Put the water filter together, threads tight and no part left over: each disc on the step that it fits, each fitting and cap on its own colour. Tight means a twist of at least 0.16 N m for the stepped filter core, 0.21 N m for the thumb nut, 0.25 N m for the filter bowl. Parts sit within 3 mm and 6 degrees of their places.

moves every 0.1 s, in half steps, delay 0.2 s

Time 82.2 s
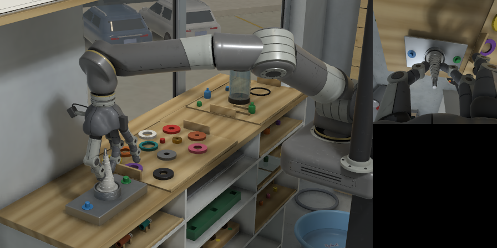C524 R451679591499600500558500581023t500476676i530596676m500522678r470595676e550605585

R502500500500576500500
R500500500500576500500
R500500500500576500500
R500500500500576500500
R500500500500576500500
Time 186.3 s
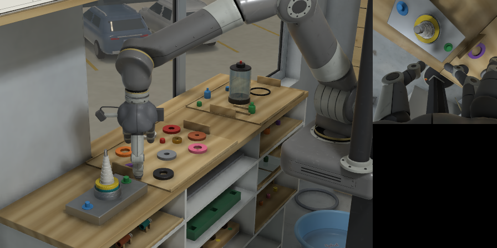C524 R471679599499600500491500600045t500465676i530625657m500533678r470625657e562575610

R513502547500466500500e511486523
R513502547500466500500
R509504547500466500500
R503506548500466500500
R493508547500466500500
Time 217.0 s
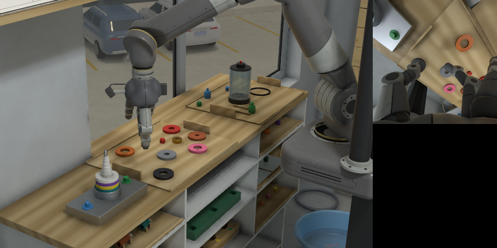C524 R472679644499600500488500599046t500464676i530624657m500534678r470625657e561569636

R462524557500526500500
R443526551502520500500
R444524538502516500500
R453520527500512502500
R464522518500508502500
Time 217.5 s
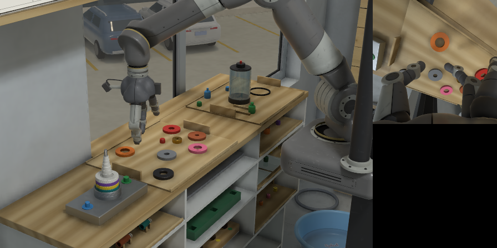C524 R463685660500600501514499599046t500464676i530624657m500534678r470625657e549577638

R477524511
R488524503500502502500
R496520502
R498514502
R498508500
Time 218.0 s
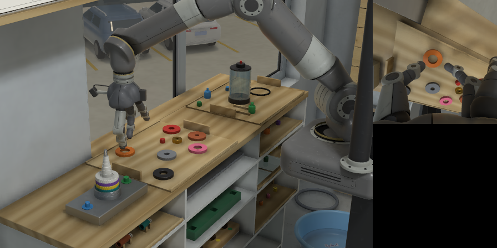C524 R456691663500600501520499598046t500464676i530624657m500534678r470625657e542582639

R500504498
hold
R500500500
hold
hold
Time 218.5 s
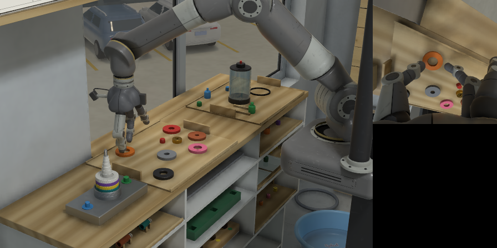C524 R455693663499600501520499598046t500464676i530624657m500534678r470625657e542583639

hold
R500500500
R500502498
R500504498
R500506500
R500506500
R500508500
R500508500
R502508502
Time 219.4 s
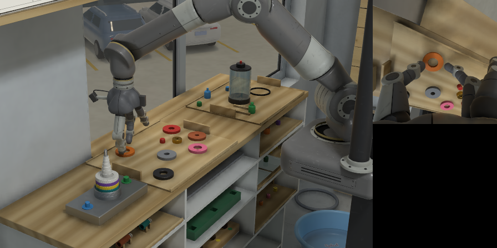C524 R455694663499600501520499598046t500464676i530624657m500534678r470625657e541583639

R502508500
R500506500
R498504500
R500500500
Rt500499501
hold
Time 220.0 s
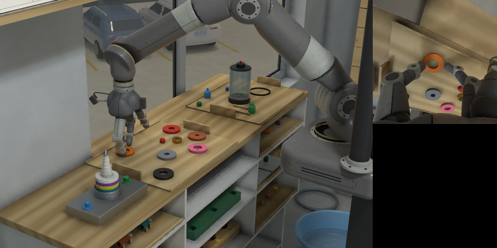C524 R455696663499600500520500598045t500465675i530624657m500534678r470625657e540584639

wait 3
Rt500505500m500495500
R500500500
R500498500t500505500
Rt500505500m500495500
Rt500505500m500495500
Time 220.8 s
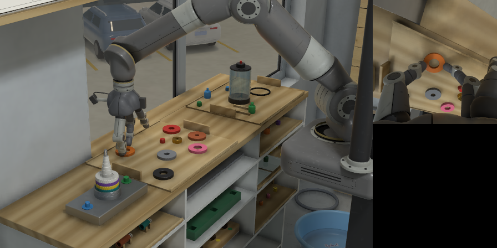C524 R455696663499600501520500598038t500468676i530624657m500530678r470625657e541583639

Rt500505500m500499500
Rt500505500m500501500
Rt500505500
Rt500503499i500499501m500494499r500499501
Rt500505498i500494505m500487497r500496504
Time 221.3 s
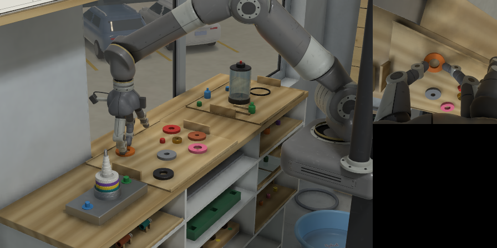C524 R455696663499600501520500598032t500474676i530624657m500529678r470625657e541583639

Rt500508497i500493506m500482495r500492507
Ri500492506r500491507
Ri500492506r500492507
Ri500492506r500492506
Ri500492505r500492505
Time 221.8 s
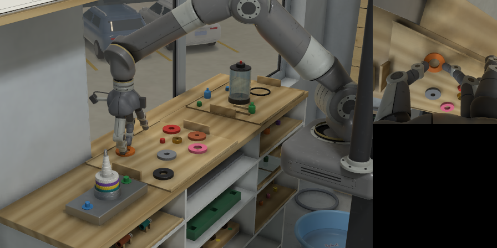C524 R455696663499600501520499598031t500474676i530617663m500528678r470617664e541583639

R502498500i500492505r500492505
R504490498i500492505r500493505
R507480493500498500500i500492505r500492505
R513468487500492502500i500492505r500494503
R515462474502486502500i500493503r500500499
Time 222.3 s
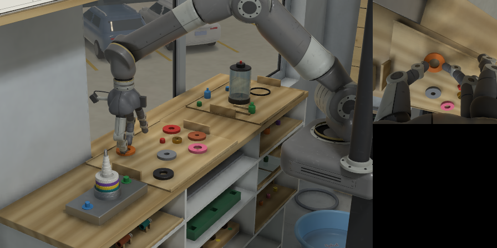C524 R456694663499600501519499598031t500474676i530605671m500528678r470607671e541583639

R519460458504480504500r500499500
R522462447505474506500i500497501r500496502
R528458441505468506500i500498501r500494503
R531456438507466505500
R531456434509466505500
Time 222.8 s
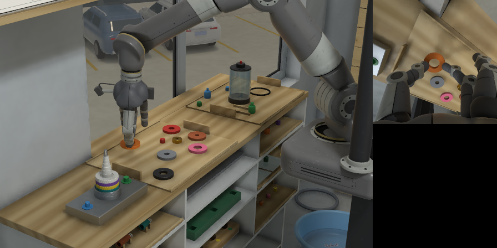C524 R462683651494600503497497600031t500473676i530596676m500528678r470599675e555573635

R531456434509466505500r500497501
R531456436509466505500
R533454436508466503500
R533454434508466503500
R527456433508466503500
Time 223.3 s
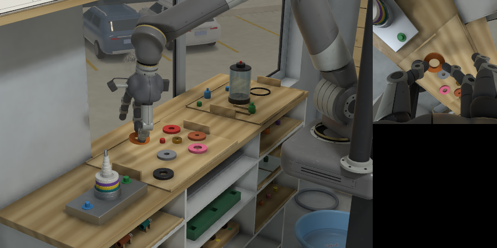C524 R471670632486599508465487593031t500473676i530595676m500528678r470595676e571564633

R518460424510466503500
R506468413510468501500
R489474403508470501500
R475482400506474499500
R465488405506480499500
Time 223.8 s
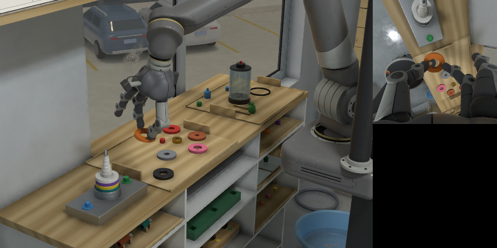C524 R475660612480597511440479577031t500473676i530595676m500528678r470595676e578562632

R461492418504484500500
R456494434502486500500
R453498459502492500500
R452502483500496500500
R454502499
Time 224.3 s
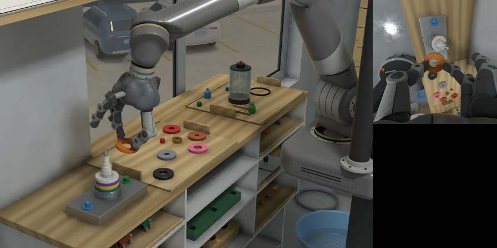C524 R464657589479597513428476565031t500473676i530595676m500528678r470595676e568569621

R458502507498498502500
R465502508
R478504504498500498500
R490508503495500494500
R494512505493500491500
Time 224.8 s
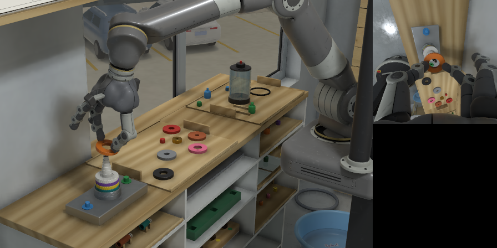C524 R453658589479597512427476564031t500473676i530595676m500528678r470595676e558575618

R494514505493500489500
R494516505493500489500
R496518502490500487500
R494518505490500487500
R494522505492500487500
